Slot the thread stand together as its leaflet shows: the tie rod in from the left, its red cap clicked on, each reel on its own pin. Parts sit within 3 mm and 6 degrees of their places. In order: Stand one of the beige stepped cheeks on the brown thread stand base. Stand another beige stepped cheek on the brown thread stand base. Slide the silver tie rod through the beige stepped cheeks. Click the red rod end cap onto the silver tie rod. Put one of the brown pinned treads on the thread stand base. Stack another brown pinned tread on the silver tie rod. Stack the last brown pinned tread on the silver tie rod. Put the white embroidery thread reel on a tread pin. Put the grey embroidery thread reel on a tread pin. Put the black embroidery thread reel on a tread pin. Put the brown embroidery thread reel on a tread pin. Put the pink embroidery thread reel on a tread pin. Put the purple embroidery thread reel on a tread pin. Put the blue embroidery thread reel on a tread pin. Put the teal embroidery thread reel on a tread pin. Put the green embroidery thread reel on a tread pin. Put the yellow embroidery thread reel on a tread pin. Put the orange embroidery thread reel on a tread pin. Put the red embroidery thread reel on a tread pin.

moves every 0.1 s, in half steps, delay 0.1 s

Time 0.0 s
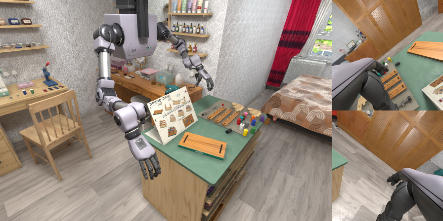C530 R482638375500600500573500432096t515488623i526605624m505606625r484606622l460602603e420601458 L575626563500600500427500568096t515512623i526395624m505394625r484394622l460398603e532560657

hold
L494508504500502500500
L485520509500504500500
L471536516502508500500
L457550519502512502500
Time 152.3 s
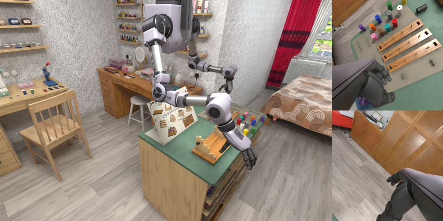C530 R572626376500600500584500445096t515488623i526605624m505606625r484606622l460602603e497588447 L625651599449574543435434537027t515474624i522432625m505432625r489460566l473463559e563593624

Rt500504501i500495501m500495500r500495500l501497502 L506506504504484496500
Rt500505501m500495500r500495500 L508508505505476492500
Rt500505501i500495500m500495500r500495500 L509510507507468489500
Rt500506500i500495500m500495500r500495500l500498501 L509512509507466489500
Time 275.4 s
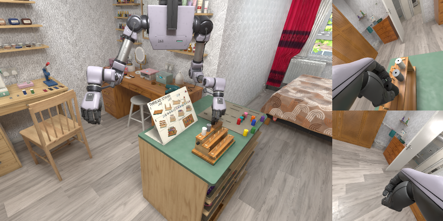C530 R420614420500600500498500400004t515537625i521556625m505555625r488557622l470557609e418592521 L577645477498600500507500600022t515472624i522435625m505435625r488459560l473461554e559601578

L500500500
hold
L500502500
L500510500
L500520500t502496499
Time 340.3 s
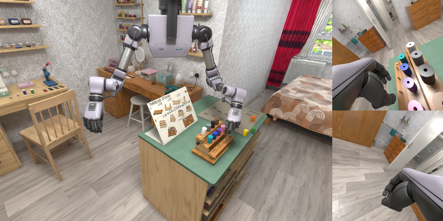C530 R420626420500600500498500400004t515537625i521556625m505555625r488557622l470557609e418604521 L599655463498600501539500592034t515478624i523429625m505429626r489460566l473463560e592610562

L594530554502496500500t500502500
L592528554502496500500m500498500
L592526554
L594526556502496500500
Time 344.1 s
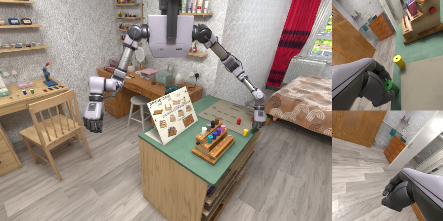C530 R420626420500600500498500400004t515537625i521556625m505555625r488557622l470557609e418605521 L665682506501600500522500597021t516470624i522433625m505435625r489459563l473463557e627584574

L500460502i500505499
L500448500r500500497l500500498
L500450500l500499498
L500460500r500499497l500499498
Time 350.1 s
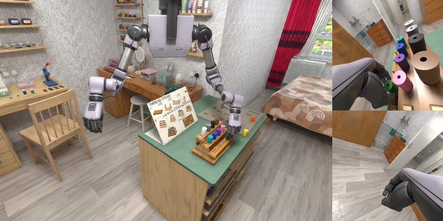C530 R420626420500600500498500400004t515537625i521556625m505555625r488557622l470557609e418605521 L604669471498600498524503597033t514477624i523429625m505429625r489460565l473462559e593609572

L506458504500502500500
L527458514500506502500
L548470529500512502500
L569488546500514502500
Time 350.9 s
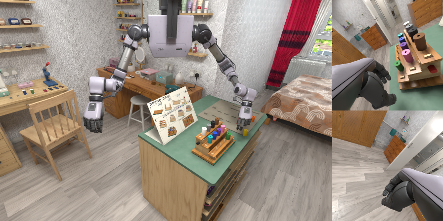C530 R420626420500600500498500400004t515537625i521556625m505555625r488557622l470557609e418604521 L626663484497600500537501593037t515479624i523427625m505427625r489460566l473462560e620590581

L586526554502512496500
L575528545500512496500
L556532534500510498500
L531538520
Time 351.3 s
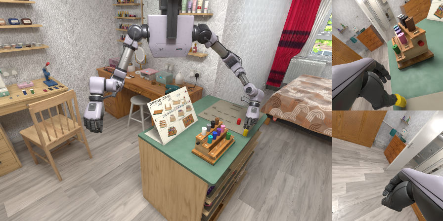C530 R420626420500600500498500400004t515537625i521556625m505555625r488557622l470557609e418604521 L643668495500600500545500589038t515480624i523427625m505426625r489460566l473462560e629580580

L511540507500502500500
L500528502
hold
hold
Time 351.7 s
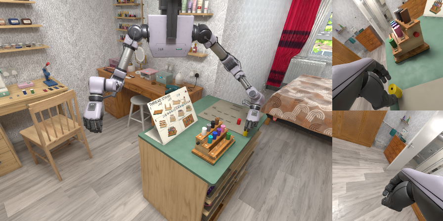C530 R419626420500600500498500400004t515537625i521556625m505555625r488557622l470557609e418605521 L646675496500600500547500588038t515480624i523427625m505426625r489460566l473462560e627584577

hold
L498512500
L498524500
L498528500
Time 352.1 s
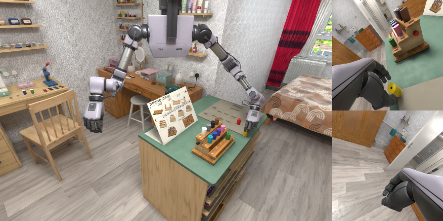C530 R420626420500600500498500400004t515537625i521556625m505555625r488557622l470557609e418605521 L646677496500600500547500588038t515480624i523427625m505426625r489460566l473462560e626585576

L500524500
L500514500
hold
hold
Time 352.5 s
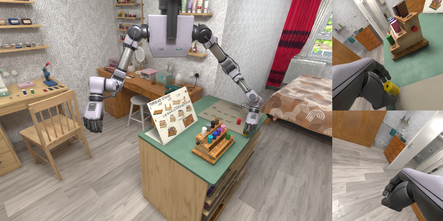C530 R420626420500600500498500400004t515537625i521556625m505555625r488557622l470557609e418605521 L645681496500600500547500588038t515480624i523427625m505426625r489460566l473462560e623589574

hold
Lt500496500i500503500m500503500
Lt500494500i500504500m500505500
Li500504500m500505500
Lt500495500i500504500m500505500
Li500504500m500504500
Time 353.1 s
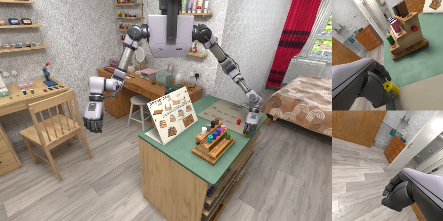C530 R420626420500600500498500400004t515537625i521556625m505555625r488557622l470557609e418605521 L646681496500600500547500588029t515475624i523430625m505431625r489460566l473462560e623589574

Li500501500m500501500
Lt500493498i500503499m500503499r500500498l500500498
Lt500488497i500505499m500505498r500500497
L502494500r500500497l500500497
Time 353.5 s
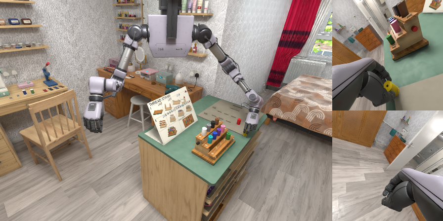C530 R420626420500600500498500400004t515537625i521556625m505555625r488557622l470557609e418605521 L646681496500600500547500588023t515472624i522434625m505433625r489460565l473462559e623589574

L502484500t501491498m500506498r500500497
L500468500i500505499r500500497l500500498
L500454500l500500498
L502450500t501493498i500504499r500499497l500500498
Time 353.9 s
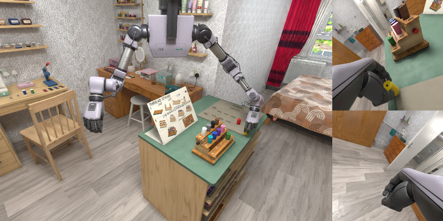C530 R420626420500600500498500400004t515537625i521556625m505555625r488557622l470557609e418604521 L646677496500600500547500588021t515470624i522434625m505434625r489460561l473462556e625586576

L500454500i500503499m500504498l500500498
L498470500t501494499m500504499r500499497l500499498
L500486500i500502500r500499498l500499498
hold
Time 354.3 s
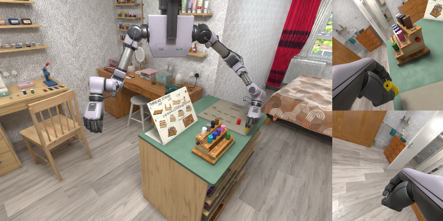C530 R420626420500600500498500400004t515537625i521556625m505555625r488557622l470557609e418604521 L646668496500600500547500588021t515471624i522435625m505434625r488458558l473462553e631577580

Ll500499499
Lt500495499m500503499
L489496493t500498499i500501499m500502499r500500502l500500501
L472488478t500499499r500501503l500501502
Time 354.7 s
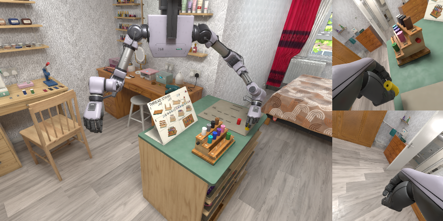C530 R420626420500600500498500400004t515537625i521556625m505555625r488557622l470557609e418605521 L646668496500600500547500588021t516471624i522434625m505434625r488458556l472461552e631577580

L451478459498502502500m500501500r500501504l500501503
L434470444t500495499m500502500
L422466439500500502500t500491498i500503500m500504499r500500501
L418464437500498502500t501489497i500504499m500505498r500499498l500499498
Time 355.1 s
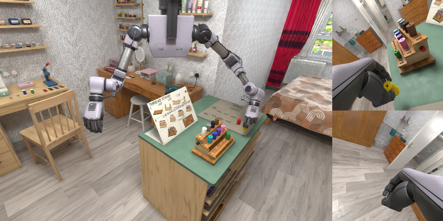C530 R420626420500600500498500400004t515537625i521556625m505555625r488557622l470557609e418605521 L636663488499600499548501588022t515472624i522434625m505434625r488459560l473462555e629581579

L418462437498498502500t501490498i500505499m500506498
L416464439498498500500t501491498r500499497
L412472442500496500500l500499498
L406484442500494500500t501492498i500504499m500505498r500499498
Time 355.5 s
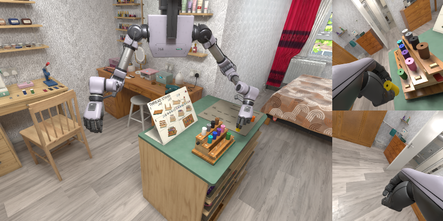C530 R420626420500600500498500400004t515537625i521556625m505555625r488557622l470557609e418605521 L618655475498600499546502589021t515470624i522435625m505434625r488458558l472461553e618594574

L408496444500494498500t500493498i500503499m500504498
L419508453502494496500t500494499m500503499r500500499
L442522468502494496500t500495499i500502500r500501500
L469534484t501494499m500504499
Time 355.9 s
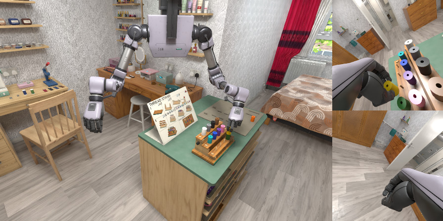C530 R420626420500600500498500400004t515537625i521556625m505555625r488557622l470557609e418605521 L599654463499600500542501591021t515471624i522435625m505434625r488457556l472460551e595609564

L490530495
L498516498t501495499m500503499r500500501l500500501
Lt500496499l500501501
Lt500497499i500501499m500502499r500501502l500501502
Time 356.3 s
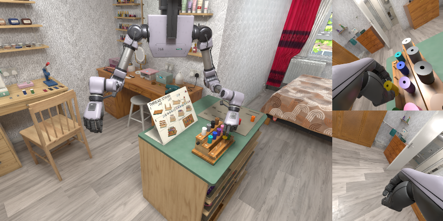C530 R420626420500600500498500400004t515537625i521556625m505555625r488557622l470557609e418605521 L594659461500600500541500591021t516471624i522434625m505434625r488458557l472460551e587612561

Lt500498499r500501503l500501502
L502504502500500502500r500501503l500501502
L504510502498500504500t500494499i500502500m500503499
L504516500498498506500t501490498i500504500m500505499r500500499
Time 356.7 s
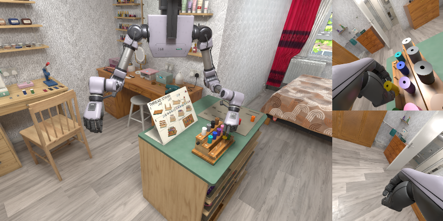C530 R420626420500600500498500400004t515537625i521556625m505555625r488557622l470557609e418605521 L594660461500600500541500591022t515472624i522435625m505434625r488459560l473461554e587612561

L502520500t501489497i500505499m500505498r500499498l500499498
L500516500500500500500t500490498m500506498r500499497
Lt500493498i500504499m500505498l500499498
Lt500494499i500503499m500504499r500499498
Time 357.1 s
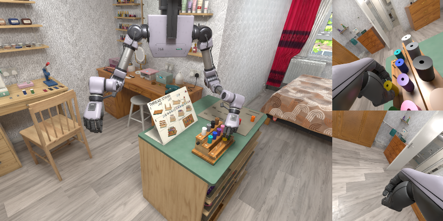C530 R420626420500600500498500400004t515537625i521556625m505555625r488557622l470557609e418605521 L595663461497600499540502592020t516470624i522435625m505435625r488458558l472461553e588612561

Lt501494499m500503499
Lt501495499i500502500r500500501
L500506500t501496499i500501500l500500501
L500516500m500502499r500501502
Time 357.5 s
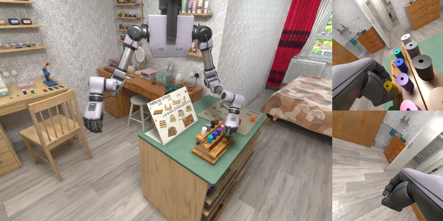C530 R420626420500600500498500400004t515537625i521556625m505555625r488557622l470557609e418605521 L595663461498600499540502592021t515471624i522435625m505434625r488457557l472460552e588612561

L500522500t500497499r500501502l500501502
L500524500i500501500r500501503l500501502
L500520500l500501502
Lt500495499i500502499m500503499
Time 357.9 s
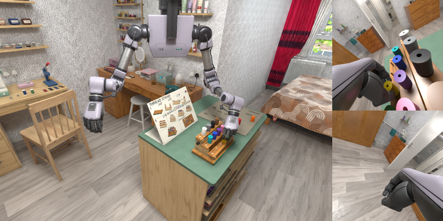C530 R420626420500600500498500400004t515537625i521556625m505555625r488557622l470557609e418605521 L595668461497600499540502592022t516471624i522434625m505434625r488459560l473461554e587612560

Lt500497500i500501500m500502500r500500499
Lt500501500i500499500m500500501l500500499
Lm500499500
Lt500501500i500499500
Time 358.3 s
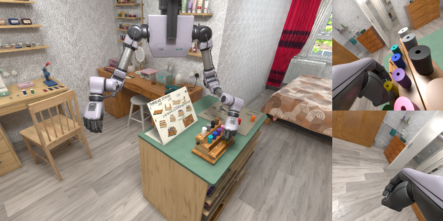C530 R420626420500600500498500400004t515537625i521556625m505555625r488557622l470557609e418605521 L595669461498600499540502592023t515472624i522434625m505434626r488459560l473462555e586612560

Lt500501500i500499500m500499499
Lt500502500i500498500m500498500
Lt500504500i500496500m500496500
Lr500500501l500500501
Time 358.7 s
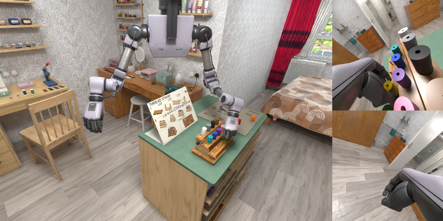C530 R420626420500600500498500400004t515537625i521556625m505555625r488557622l470557609e418605521 L595669461498600499540502592027t515474624i522432625m505432625r488459560l473462554e586612560

Lt500503500r500501504l500500503
Lr500501505l500501504
Ll500501504
Lr500500502
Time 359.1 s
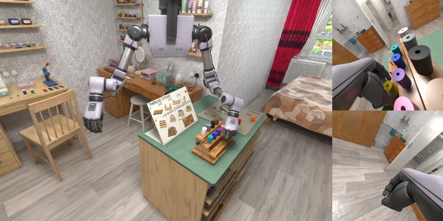C530 R420626420500600500498500400004t515537625i521556625m505555625r488557622l470557609e418605521 L595669461498600499540502592033t515477624i523429625m505429625r489460564l473462558e586612560

hold
Lr500500501
hold
L502488500
L502468500500498500500
L510460503500490500500
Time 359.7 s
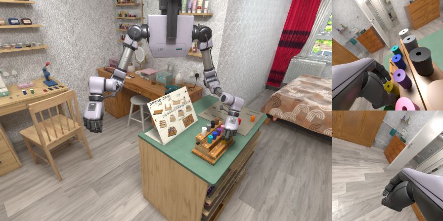C530 R420626420500600500498500400004t515537625i521556625m505555625r488557622l470557609e418605521 L595667461498600499540502592033t515477624i523429625m505429625r489460566l473463559e587612560

L523466509502478502500
L533476516504468502500
L542486523504462500500
L548496533504462500500
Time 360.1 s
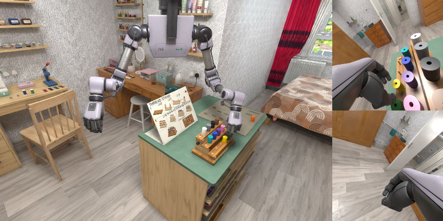C530 R420626420500600500498500400004t515537625i521556625m505555625r488557622l470557609e418604521 L601660464497600500522500597033t515477624i523429625m505429625r489460566l473463559e590611564

L555500540504462500500
L557502544504462498500
L559508548504462498500
L562510552504462498500
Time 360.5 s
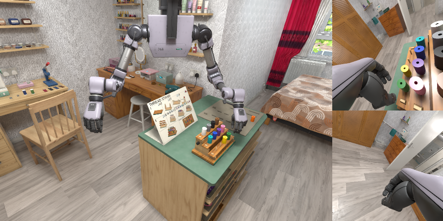C530 R420626420500600500498500400004t515537625i521556625m505555625r488557622l470557609e418604521 L613660473497600503493497600033t515477624i523429625m505429625r489460566l473463559e596607574

L564512556504462498500
L564512560504462498500t500501500i500499500m500499500
L564514560504462500500
L568514562504462498500t500502500i500498500m500498500
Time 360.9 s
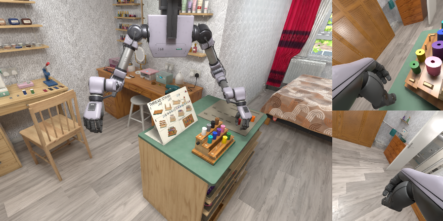C530 R420626420500600500498500400004t515537625i521556625m505555625r488557622l470557609e418604521 L627663485497600505465495594034t515478624i523429625m505428625r489460566l473463559e604601584

L568514564504462498500i500498500
L566514566504462498500
L566512566504462498500t500501500
L566512566502462498500
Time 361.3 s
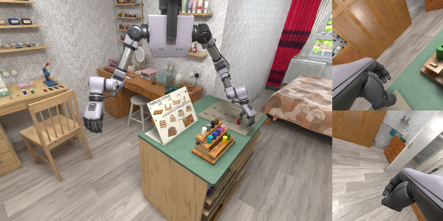C530 R420626420500600500498500400004t515537625i521556625m505555625r488557622l470557609e418604521 L641666499496600506440493580037t515479624i523427625m505427625r489460566l473463559e613592592

L567512568502460496500
L563512568502462496500
L563510568502462498500
L563508568500462496500
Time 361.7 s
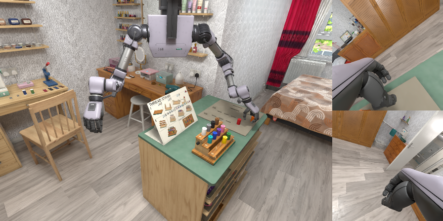C530 R420626420500600500498500400004t515537625i521556625m505555625r488557622l470557609e418604521 L656668514496600507419493559038t515480624i523427625m505427625r489460566l473463559e620582597

L559508568500462496500
L555508569500462496500
L554504565500462496500
L550502563498462496500
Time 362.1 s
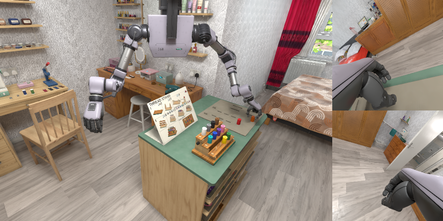C530 R420626420500600500498500400004t515537625i521556625m505555625r488557622l470557609e418604521 L669670529497600505406496533038t515480624i523427625m505427625r489460566l473463559e625575599

L546500559496462494500
L537500552496462494500
L531502542496466496500
L520512527498476498500
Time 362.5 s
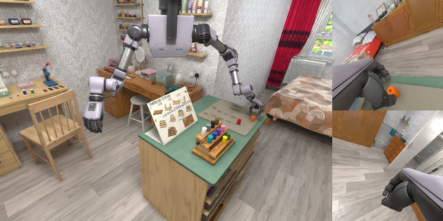C530 R420626420500600500498500400004t515537625i521556625m505555625r488557622l470557609e418604521 L678670540499600501400499505038t515480624i523427625m505427625r489460566l473463559e627570600

L509528513500488498500
L500532504
hold
L500502500500500500500
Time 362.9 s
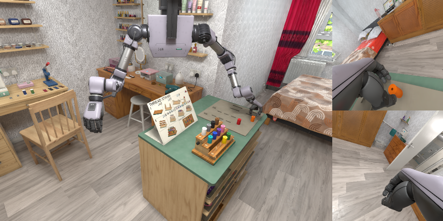C530 R419626420500600500498500400004t515537625i521556625m505555625r488557622l470557609e418605521 L680675543500600500400500497038t515480624i523427625m505427625r489460566l473463559e623576599

hold
hold
L500514500
L500526502
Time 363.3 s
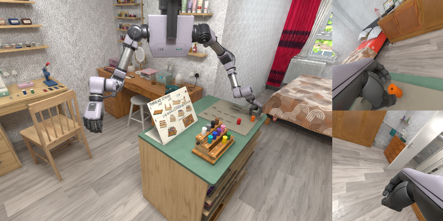C530 R420626420500600500498500400004t515537625i521556625m505555625r488557622l470557609e418605521 L680675543500600500400500497038t515480624i523427625m505427625r489460566l473463559e623577599

L496528500500498500500
L498522500
L500514500
hold
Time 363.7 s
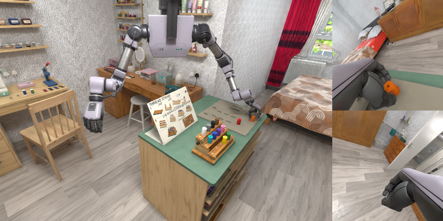C530 R420626420500600500498500400004t515537625i521556625m505555625r488557622l470557609e418605521 L680681543500600500400500496038t515480624i523427625m505427625r489460566l473463559e619583598

hold
Lt500498500i500502500m500502500
Lt500495500i500505500m500505500
Li500505500
Lt500496500i500505500m500505500
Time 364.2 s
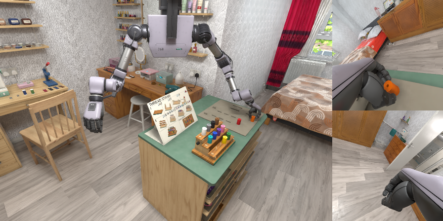C530 R420626420500600500498500400004t515537625i521556625m505555625r488557622l470557609e418605521 L680681544500600500400500496031t515477624i523430625m505430625r489460566l473463559e618584597

Lt500496500i500504500m500504500
Lt500498500i500502500m500501500
Lt500493499i500504499m500503499r500500499l500500499
Lt501489497i500506498m500505498r500500497l500500497
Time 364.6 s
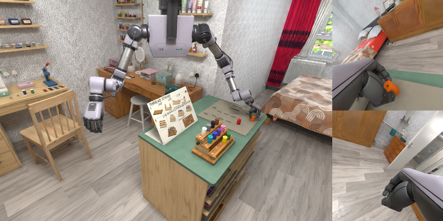C530 R420626420500600500498500400004t515537625i521556625m505555625r488557622l470557609e418605521 L680681544500600500400500496024t515473624i522434626m505434625r489460566l473463559e618584597

L500498500
L500488500t501490498i499507499m500504499r500500497l500500497
L502476500t501491498r500500497l500500498
L502460500l500500498
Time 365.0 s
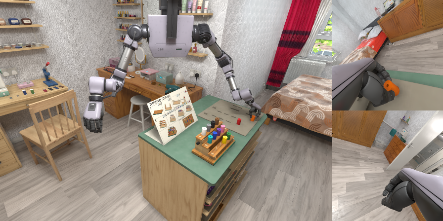C530 R420626420500600500498500400004t515537625i521556625m505555625r488557622l470557609e418605521 L680679544500600501400500496021t515471624i522434625m505436625r489460562l473463556e619583598

L502450500t501492498i500505498m500503499r500500497l500499498
L500450500t501495499i500504499m500501500l500499498
L500460500t501497499i500503499r500499498
L500478500l500499500
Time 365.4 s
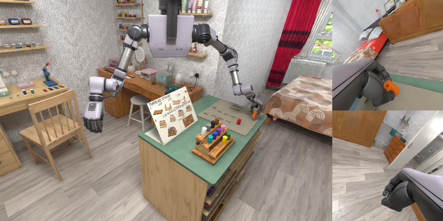C530 R420626420500600500498500400004t515537625i521556625m505555625r488557622l470557609e418604521 L680669544500600500400500496021t515471624i522434626m505436625r489460559l473462553e627570600

Lt500498500i500502500m500500499r500499501
Li500503500r500500502l500500502
L500500500500502500500t500496499i500503499m500501500l500500501
L500500500t501495499i500504499m500502500
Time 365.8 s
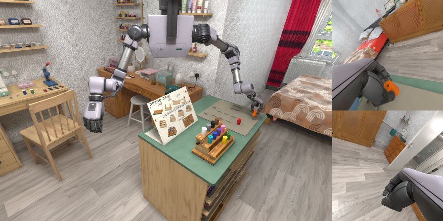C530 R420626420500600500498500400004t515537625i521556625m505555625r488557622l470557609e418604521 L680667543500600500400500496022t515473625i522434626m505435624r488459560l473461554e630565599

Lt501496499
L498500498m500501500r500500501l500500501
L487498483500508502500i500503499
L472496466502516502500t500497499r500500501l500501501
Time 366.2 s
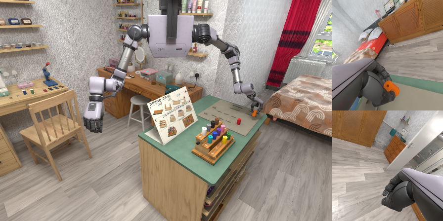C530 R420626420500600500498500400004t515537625i521556625m505555625r488557622l470557609e418605521 L680667543500600500400500498022t515472624i522435626m505436625r488459561l473461555e630565600

L454492447502524502500r500500501l500501501
L441490432502532504500t500497500r500501502
L435488424502536504500t501495499r500500501
L435486426500536504500t501493498i500504499m500502499r500500499l500499499
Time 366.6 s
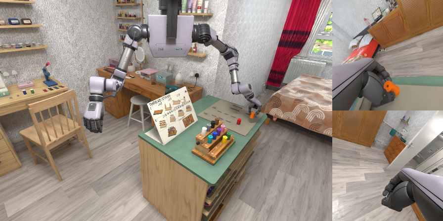C530 R420626420500600500498500400004t515537625i521556625m505555625r488557622l470557609e418605521 L669666531498600503402498518022t515473624i522435625m505436625r489459562l473462556e629568599

L433484426500536504500t501494499r500499498
L435484428500536504500t501495499i500503499
L433484428500536504500t501494499i500504499r500500499l500500499
L431482430500536502500r500500499
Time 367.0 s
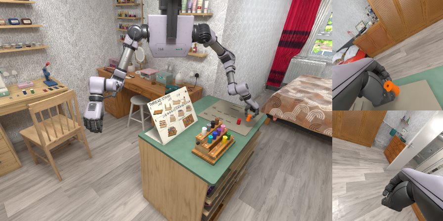C530 R420626420500600500498500400004t515537625i521556625m505555625r488557622l470557609e418605521 L654662515497600504410495544022t515472624i522435625m505436625r488459561l473461555e624576598

L431482432498536502500m500501500
L431484432498536502500t501495499
L431484432498538502500
L431484432498536502500
